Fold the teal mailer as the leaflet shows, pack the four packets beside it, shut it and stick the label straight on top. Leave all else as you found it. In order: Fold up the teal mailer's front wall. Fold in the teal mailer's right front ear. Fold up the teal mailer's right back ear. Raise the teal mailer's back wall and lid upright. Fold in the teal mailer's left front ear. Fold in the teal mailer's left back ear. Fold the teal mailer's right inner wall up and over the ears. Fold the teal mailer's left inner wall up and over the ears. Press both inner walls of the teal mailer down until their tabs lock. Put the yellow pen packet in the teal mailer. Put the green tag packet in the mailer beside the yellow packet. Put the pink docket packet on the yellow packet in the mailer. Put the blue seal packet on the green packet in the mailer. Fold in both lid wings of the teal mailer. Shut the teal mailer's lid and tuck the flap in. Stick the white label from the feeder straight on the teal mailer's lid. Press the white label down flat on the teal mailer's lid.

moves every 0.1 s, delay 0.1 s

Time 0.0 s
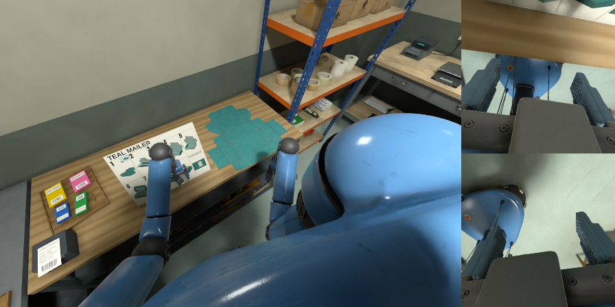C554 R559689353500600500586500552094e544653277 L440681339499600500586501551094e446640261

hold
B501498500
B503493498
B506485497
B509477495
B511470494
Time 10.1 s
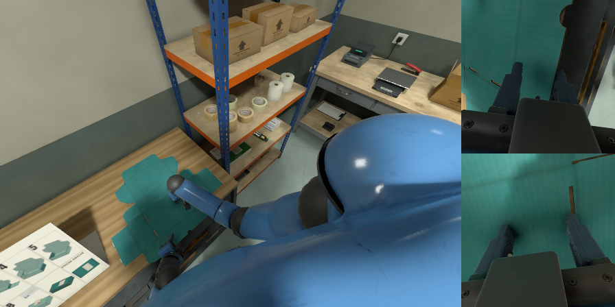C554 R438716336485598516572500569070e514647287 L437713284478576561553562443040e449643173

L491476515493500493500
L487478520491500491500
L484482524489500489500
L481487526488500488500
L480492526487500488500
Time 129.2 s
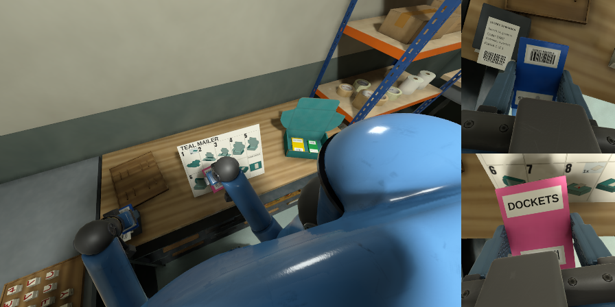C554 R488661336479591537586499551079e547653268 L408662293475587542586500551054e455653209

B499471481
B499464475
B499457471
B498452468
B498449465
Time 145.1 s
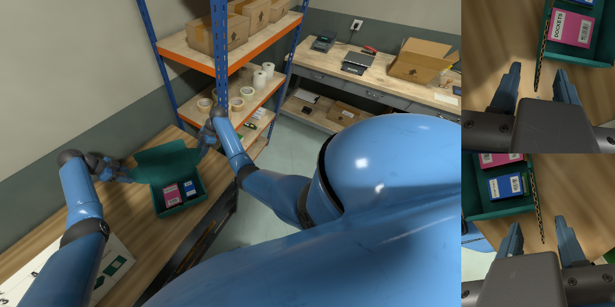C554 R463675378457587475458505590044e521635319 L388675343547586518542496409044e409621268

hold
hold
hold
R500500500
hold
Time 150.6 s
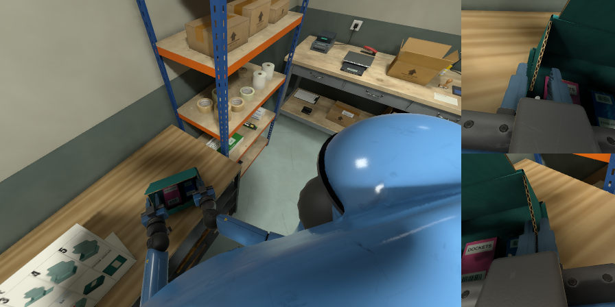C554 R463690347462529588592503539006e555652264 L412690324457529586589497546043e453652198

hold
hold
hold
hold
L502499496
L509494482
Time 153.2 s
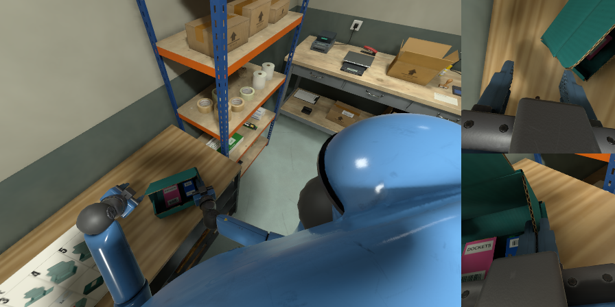C554 R463690347462529588592503539006e555652263 L410652316483578561567554449061e446653222

L527502529488512508500
L534510533487512507500
L536513532488511507500
L533512525490510506500
L524512506493507503500
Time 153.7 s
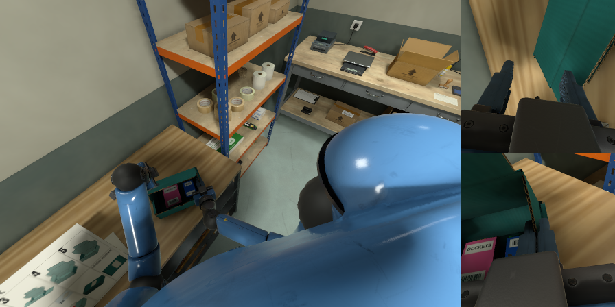C554 R463690347462529588592503539006e555652263 L425654332482588544543547423061e445649242

L515514487
L509520480502500500500
L506526483505500501500
L503532491506500502500
R499497501 L500533500506500503500
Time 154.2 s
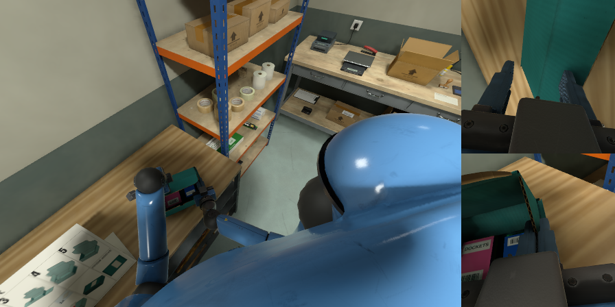C554 R463691347462529588592503539006e555652263 L434663329481588542536547419061e449651235

L499525504504500502500
L499515503
L500507498500500499500
L501501495498500499500
L501499496
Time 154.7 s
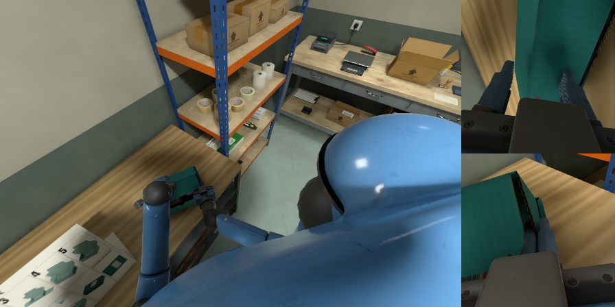C554 R463690347462529588592503539006e555652263 L433673328479585547535552422061e449652226

hold
hold
R500499500500500500518
hold
hold
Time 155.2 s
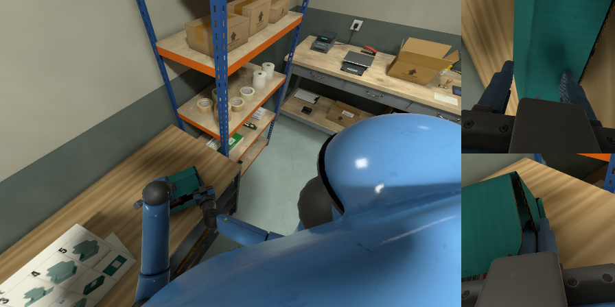C554 R463690347462529588592503539014e555652263 L434672327479586546535550421061e449652227

hold
R501500497
R508496485500498500500
R514491474500497500500
R515491476500497499500
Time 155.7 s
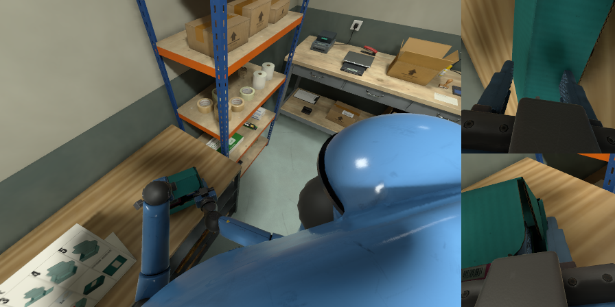C554 R466688341460529587591503541024e561651262 L434673327479587546535550421061e450652227

R513494486499496498500
R513497499498494494500
R513498507497492490500
R514498510496491489500
R515499510496491489500
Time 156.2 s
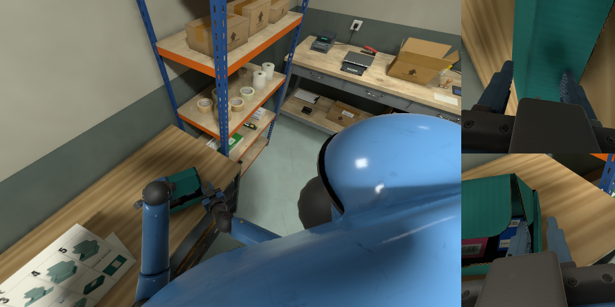C554 R473686340454539580585494552024e568648254 L434673327479587546535550421061e449652227

R514498510496490489500
R511498511496490490500
R509499513497491490500
R507500514497491489500
R505500516496489489500
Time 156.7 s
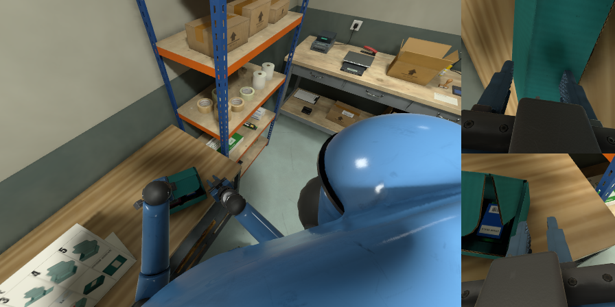C554 R480685347450553568573482566024e562648248 L434672327479586546535550421061e449652227

R502501524494485488500
R498502531493482487500
R492504539492478485500
R487506546491475482500
R484505549491474481500
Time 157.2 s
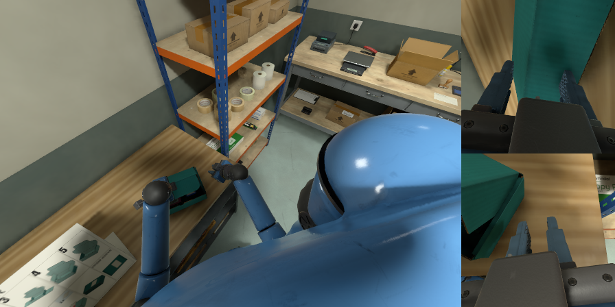C554 R477687366447574541538478590024e542653270 L434672328479586546535550421061e449652228

R483504548491474481500
R481504539492476484500
R477505528495478488500
R466509517498477491500
R455511510500475493500
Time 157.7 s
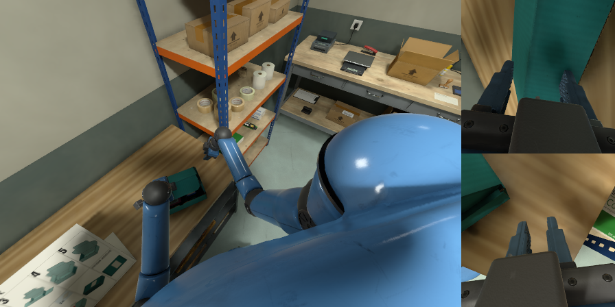C554 R464691384458590509488485598024e524643307 L434672327479586546535550421061e449652227

R453512503500477496500
R456513496498481500500
R458515487496486505500
R460516480494491508500
R464516476493494509500
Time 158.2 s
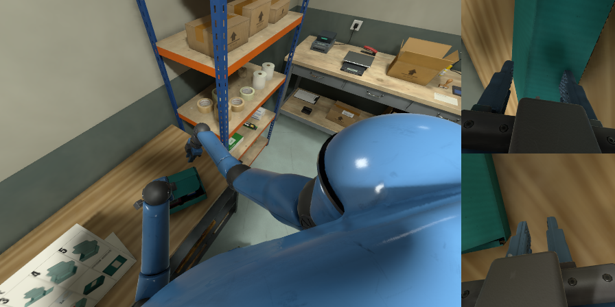C554 R440698380455589490457489590024e509630320 L434673327479586546535550421061e449652227

R467515476494496508500
R472513477496498505500
R477511479
R487507487
R496502496
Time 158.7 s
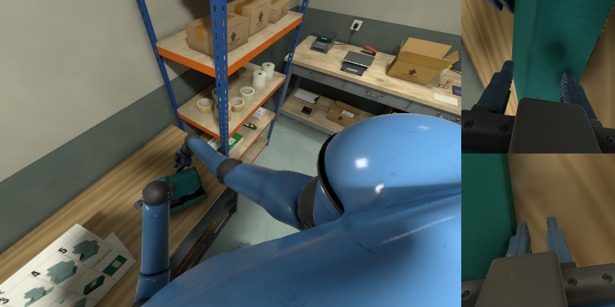C554 R427704369450584482454491588024e503625321 L434672327479586546535550421061e449652227

hold
R500500500
hold
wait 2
R499500500
hold
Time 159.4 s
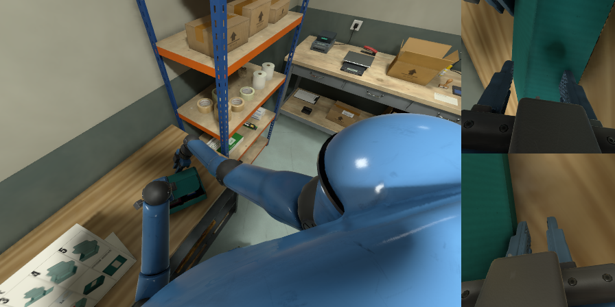C554 R426704369449584482454491588024e502626321 L434672327479586546535550421061e449652227

hold
R500500501
hold
R501500500
R503500498500502500500
R503500496500503500500 L499504501
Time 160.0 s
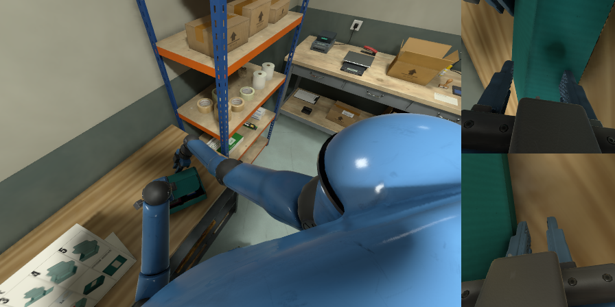C554 R426704369449584482454491588024e502625321 L434673327479586546536550421061e449652227

R502500497 L497512502500499500500
L496517504500498500500
L496519506
L496520506500499500500
L496521505497500498500
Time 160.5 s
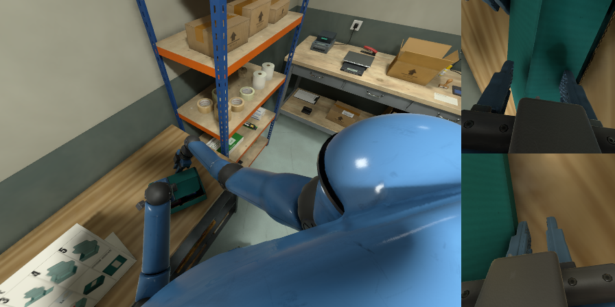C554 R427704369449584484456491589024e504629318 L433680329479587545537549421062e449652227

L497520504495500498500
L498520503495500498500
L500520502496500498500
L501519499496500498500
L502518496493500497500
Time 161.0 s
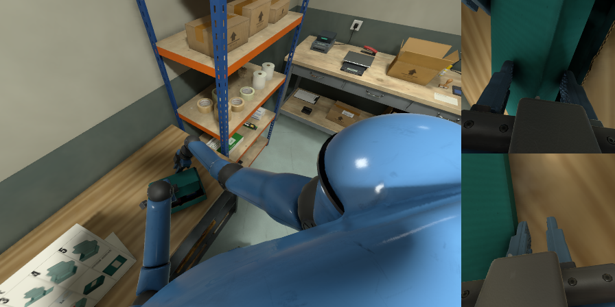C554 R427704369449584484456491589024e504629318 L432690330482591537539541418063e449652230

L502515495487500494500
L503512494481500491500
L503511494477499488500
L503511495477499488500
L502510496481500490500
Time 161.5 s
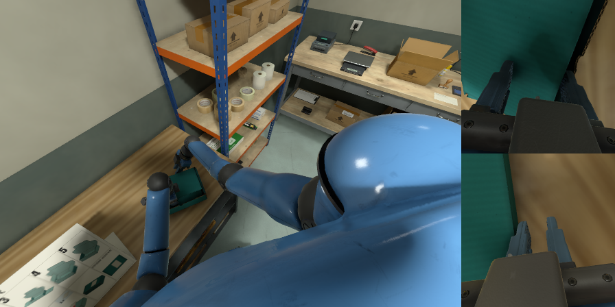C554 R427704368449584484456491589024e504629318 L434696327496600509543510410063e446647246

L501508496487500493500
L501504497493500497500
hold
hold
hold
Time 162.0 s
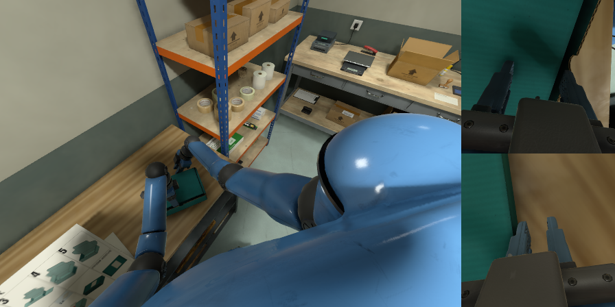C554 R427704368449584484456491590024e504629318 L434699326504600493543492410062e444645251

hold
R507485502502504492500 L499492499507499503500
R514469504504507484500 L498483497514499507500
R520467501504513485500 L497481493514493506500
R524475496502520492500 L495486488510483501500
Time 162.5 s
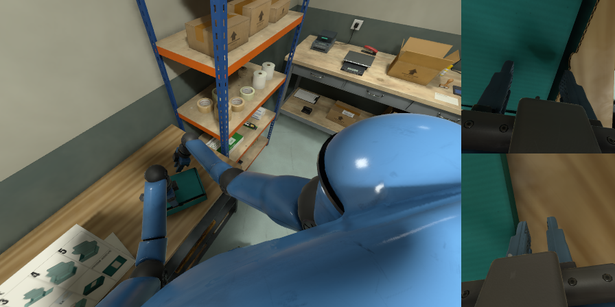C554 R430698369458590488460493591024e505632314 L434696325499600503544503410061e446647244

R527486492501524499500 L493491485508476498500
R528493492500526502500 L491494483507474497500
R528496491499527503500 L491496483506474496500
R528496491500527504500 L491496483506474496500
R528496491500527503500 L491496482506473496500
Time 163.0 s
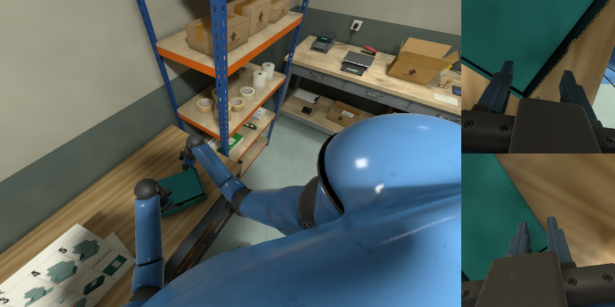C554 R446690365461591510508493599024e521646296 L429690316496598518580514441061e447652228

R528495490500527503500 L492495482506474497500
R528495489500527504500 L492495482506474497500
R529496489500527504500 L491495481506474496500
R528496490500527503500 L491496481506474496500
R528496491500527503500 L492496481506474497500
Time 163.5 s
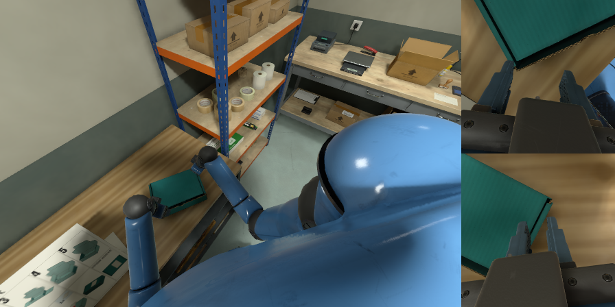C554 R462687360465589529557495582024e533652281 L424688306492596527599511489061e450653215

R527496492500526503500 L491496482506474497500
R525497492500524503500 L491495482506474497500
R519498494500518502500 L491496482506474496500
R509499497500509501500 L491496483506474496500
L493497487504480498500
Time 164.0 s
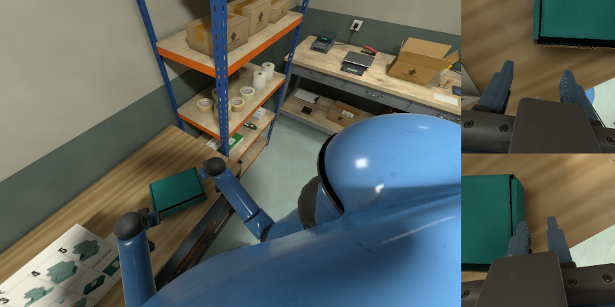C554 R474685356475587542585499552024e540653273 L420685296484593532592503539061e453653204

L497499494502490499500
R499500501
hold
hold
hold
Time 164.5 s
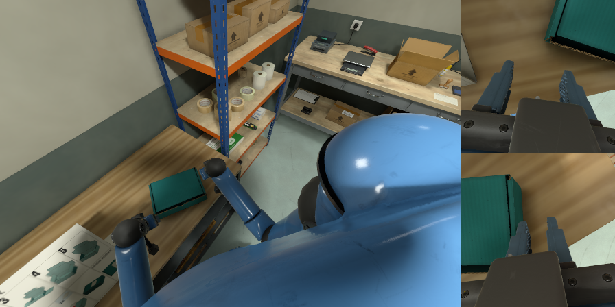C554 R474686356475587542586499552024e540653272 L418685294480593532586500551061e454652202

B499503502
B498508505
B496512507
B495515510
B494519513
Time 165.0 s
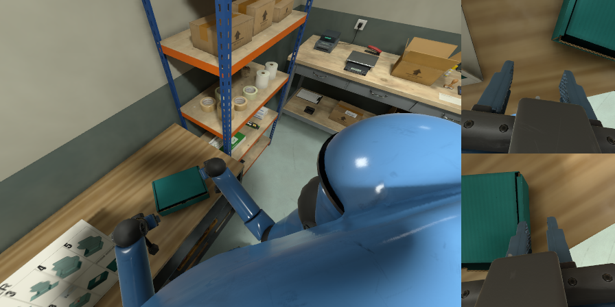C554 R474686356475587542586499552024e539653272 L418685293480593532586501551061e454652201

B493524515
B491527516
B490530518
B489533521
B488536523
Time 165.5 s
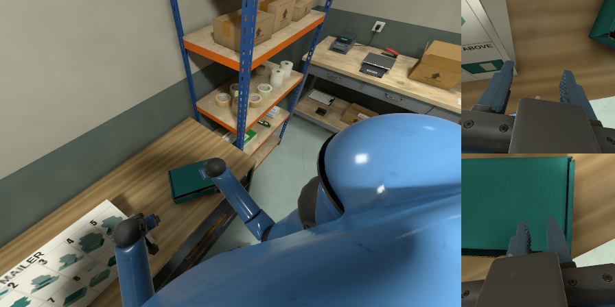C554 R474686356475587542586499552024e539653272 L418685293480593532586501551061e454652201

B487538525
B487541526
B486544528
B485546529
B484547530
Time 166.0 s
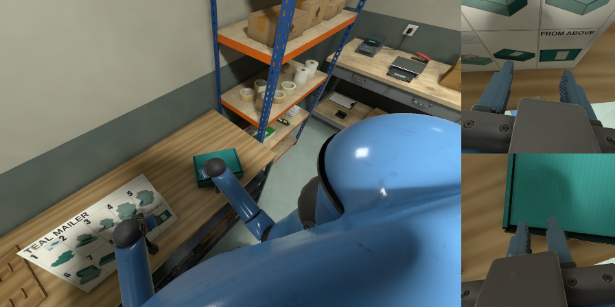C554 R474686356475587542586499552024e539653272 L418685293480593532586500551061e454652201

B483549531
B483550532
B483551532
B483551532
B482552533
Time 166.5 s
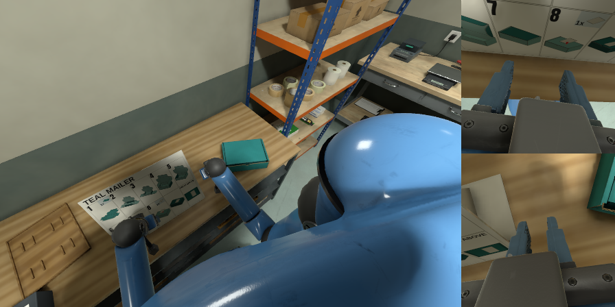C554 R474686356475587542586499552024e540653272 L418685294481593532586500551061e454652202

B482551533
B483550532
B483550532
B483550532
B484548531
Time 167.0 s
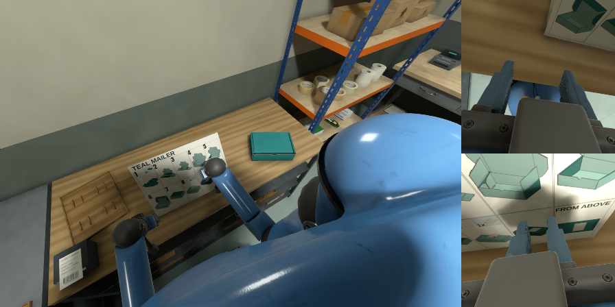C554 R474686356475587542586499552024e542653274 L418685294481593532586500551061e456652205

B485546530
B485545528
B486543527
B487540525
B488537524
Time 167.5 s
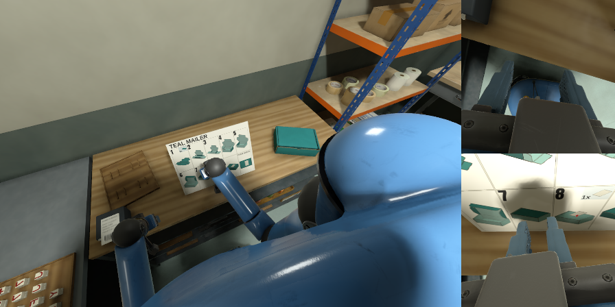C554 R474685356475587542586499552024e540653273 L419685294481593532586500551061e454652202

B488535522
B489531520
B491528518
B493525516
B493521513
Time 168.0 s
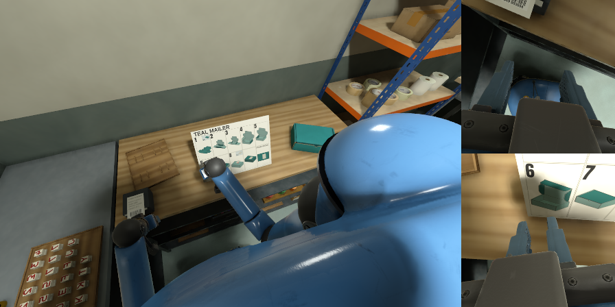C554 R474685356475587542586499552024e540653273 L418685294481593532586500551061e454652202

B494517511
B496514509
B497510506
B498505503
hold
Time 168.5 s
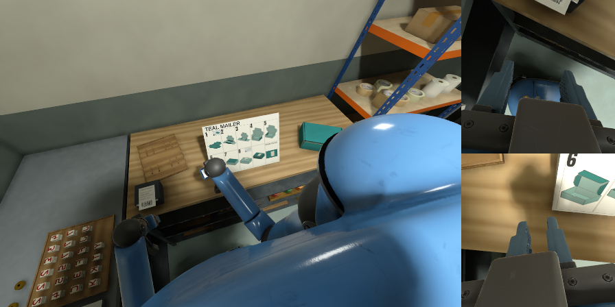C554 R474685356476587542586499552024e540653273 L419685294481593532586500551061e455652203

hold
L504503508507496497466
L507506513514492494500
L508505513516490492500
L507503512517490491500
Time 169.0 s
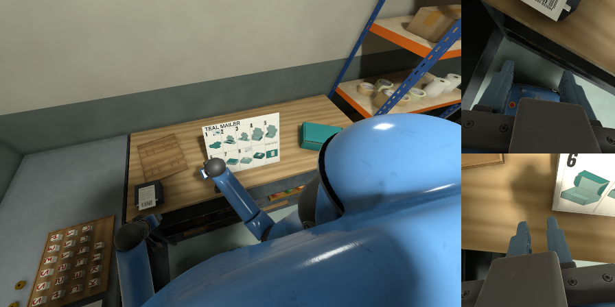C554 R474686356475587542586499552024e539653272 L421687298483588545580486558046e455652197

L507502512517490490500
L507501511516489489500
L506499510516488489500
L505498508516488488500
L504496506517488488500
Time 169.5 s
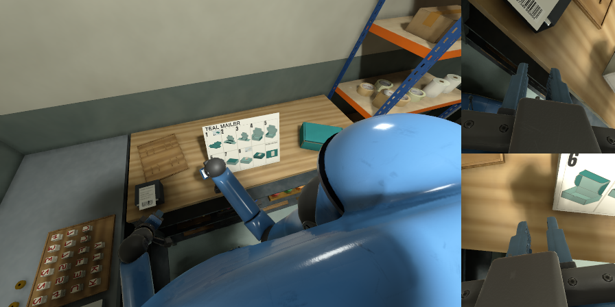C554 R474686356475587542586499552024e539653272 L424687304488574567560452564027e459650190

L503494503516488488500
L501493501516487487500
L499493500516487487500
L498493498516487487500
L496491497516487486500
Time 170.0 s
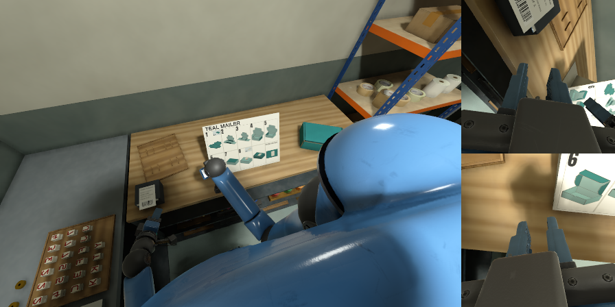C554 R474685356475587542586499552024e540653273 L424684305486556582533425557027e462647184

L494490494516486486500
L492491491515486486500
L491490489516486486500
L490490488515486488500
L494494492509491493500
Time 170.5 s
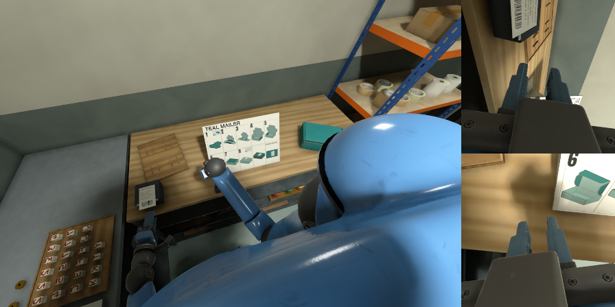C554 R474685356475587542586499552024e540653273 L420678299473533590494406533027e467643175

L498498497
hold
hold
hold
hold
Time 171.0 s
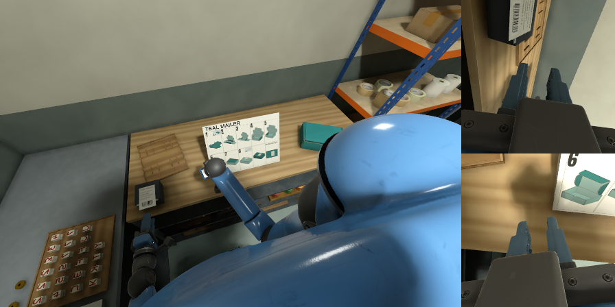C554 R474686356475587542586499552024e540653273 L419678298471531591492405530027e468642174

L500500500
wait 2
L482510500501494502500
L466519501503488504500
L467519503505489504500
L474515504505491504500
L480511503505494504500
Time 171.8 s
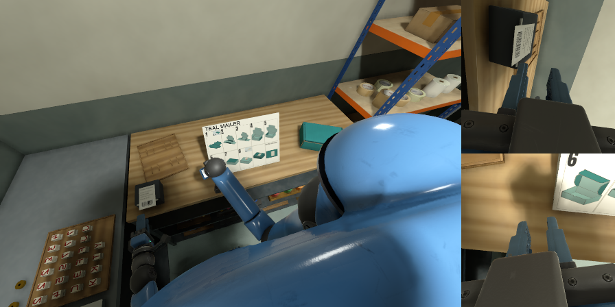C554 R474685356475587542586499552024e540653272 L408685300458525587493403524027e466646182

L488508504504498503500
Re500500500 L493507504504500503500e498504511
L494508505505502502500e498500514
L499513509505505501500
L504521512505508500500
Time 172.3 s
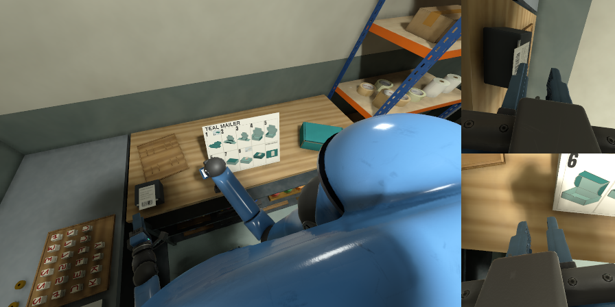C554 R474686356475587542586499552024e539653273 L402690302454515588498401516027e464649189

L511521513504511499500
L514520514503512497500
L508513518501508498500
L499505521
L494501522
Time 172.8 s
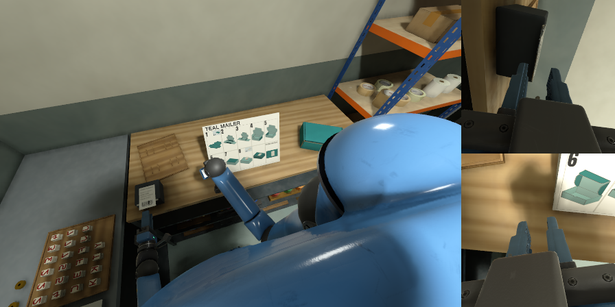C554 R474685356475587542586499552024e540653273 L406699311469511595498401511027e459651198

L493501521
L496501512
hold
hold
hold
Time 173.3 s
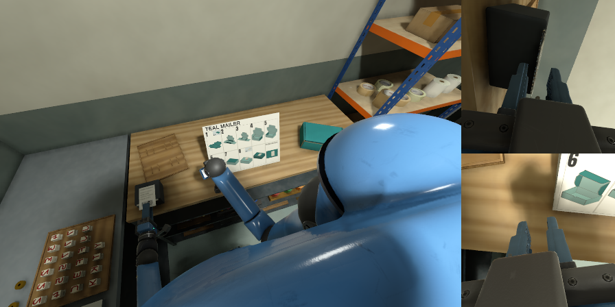C554 R474686356475587542586499552024e540653272 L404699317469511595498401511027e457652202

hold
L500500501500500500472
hold
hold
hold
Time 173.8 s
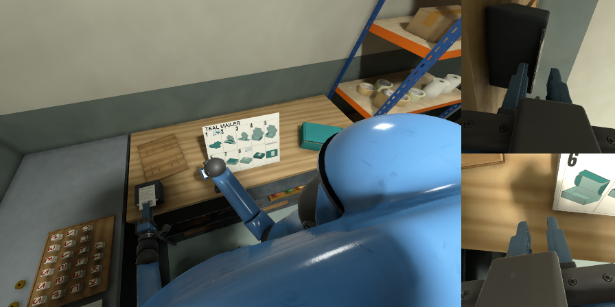C554 R474685356475587542586499552024e540653272 L404699318469511595498401511027e456652203

hold
hold
hold
hold
L500500498
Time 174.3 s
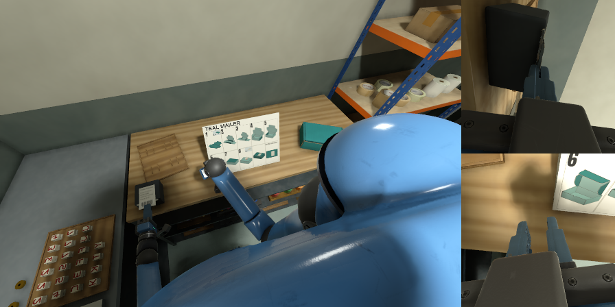C554 R474685356475587542586499552024e540653273 L404699318469511595498401511000e456652203

L502497494
L504493488
L505484485501500500500
L504474486502500500500
L504470487503500501500
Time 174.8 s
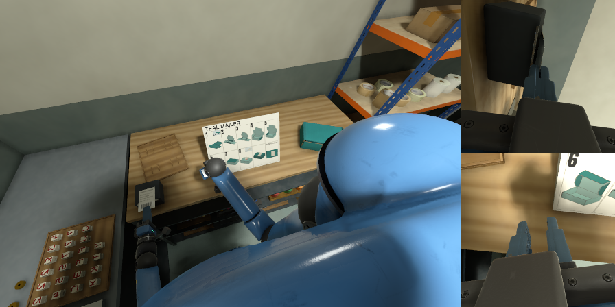C554 R474685356475587542586499552024e540653273 L406694313470510595498401510000e461651196

L505471488503500501500
L507474487502500501500
L511479485502500501500
L520485481
L527490478
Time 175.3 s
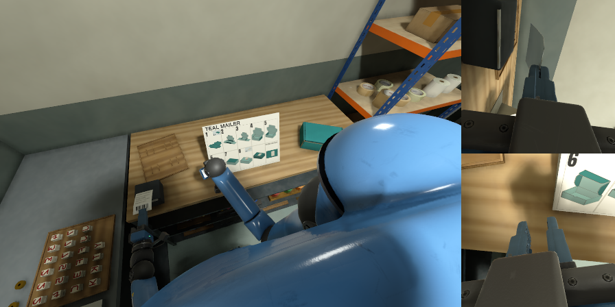C554 R474686356475587542586499552024e540653272 L410681305469506595499400506000e467647184

L525494480
L521498485501500500500
L518500489
L518501489
L518500488
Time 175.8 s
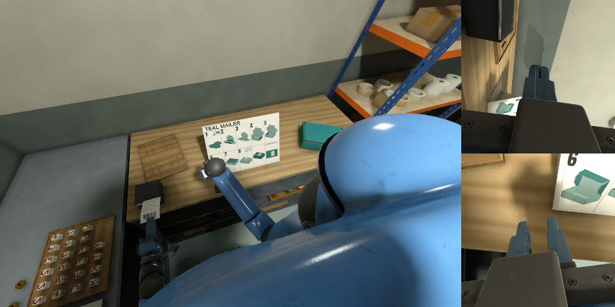C554 R474685356475587542586499552024e539653273 L422679297469506595499400506000e465642173

L518499488
L519500488
L515501489
L507502493
hold
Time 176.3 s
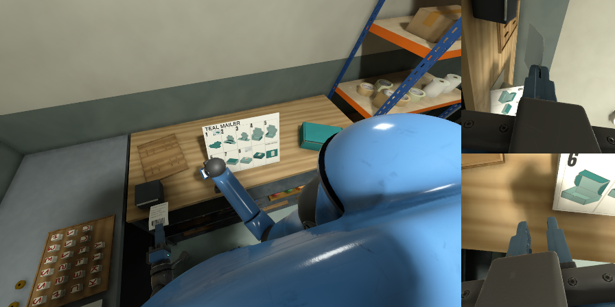C554 R474685356475587542586499552024e540653273 L432679290470506595499400506000e450638164

hold
hold
hold
B500496498
B501490494
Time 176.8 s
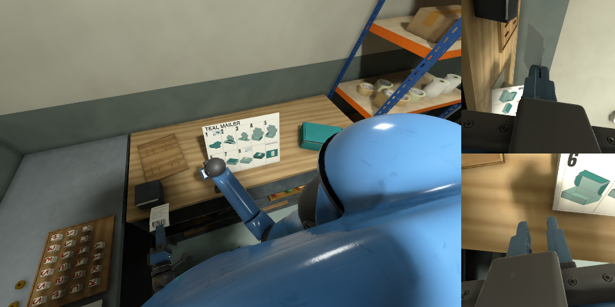C554 R474685356475587542586499552024e539653272 L432679290469506595499400506000e450638164

B502483491
L503499502 B503477487
B503471484
B503466481
B504460478
